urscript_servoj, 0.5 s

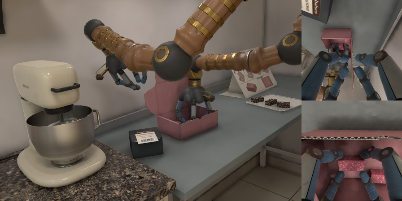R joints -88 39 92 86 -39 -80 -40, 574 53 887, 10 -1 -100, 78 63 7, 67, tips 0 -42 179, 43 0 179, 0 44 179, -42 0 179. L joints 54 39 -55 87 69 -105 -124, 676 290 1112, -6 -57 -82, 76 50 -41, 32, tips 0 26 179, 25 0 179, 0 -26 179, -25 0 179. Torso joints 605. Base. Camera -216 995 1351, 73 -63 -27, -67 -74 -8
servoj([-1.5336, 0.6736, 1.6001, 1.5024, -0.6854, -1.3962, -0.6921]) # right
rq_move(168) # right
set_thumb([0.000, -0.042, 0.179]) # right
set_index([0.043, 0.000, 0.179]) # right
set_middle([0.000, 0.044, 0.179]) # right
set_ring([-0.042, 0.000, 0.179]) # right
servoj([0.9416, 0.6848, -0.9613, 1.5103, 1.2124, -1.8330, -2.1720]) # left
rq_move(213) # left
set_thumb([0.000, 0.026, 0.179]) # left
set_index([0.025, 0.000, 0.179]) # left
set_middle([0.000, -0.026, 0.179]) # left
set_ring([-0.025, 0.000, 0.179]) # left
set_torso([0.605])
set_base([0.000, 0.000, 0.0000])

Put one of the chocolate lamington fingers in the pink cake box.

servoj([-1.7872, 0.5632, 1.6846, 1.6084, -0.6512, -1.1229, -0.5523]) # right
rq_move(179) # right
set_thumb([0.000, -0.038, 0.178]) # right
set_index([0.038, 0.000, 0.178]) # right
set_middle([0.000, 0.039, 0.178]) # right
set_ring([-0.038, 0.000, 0.178]) # right
servoj([0.9407, 0.6851, -0.9615, 1.5078, 1.2116, -1.8314, -2.1732]) # left
rq_move(214) # left
set_index([0.026, 0.000, 0.179]) # left
set_middle([0.000, -0.025, 0.179]) # left
set_ring([-0.026, 0.000, 0.179]) # left
set_base([0.000, 0.000, -0.0001])
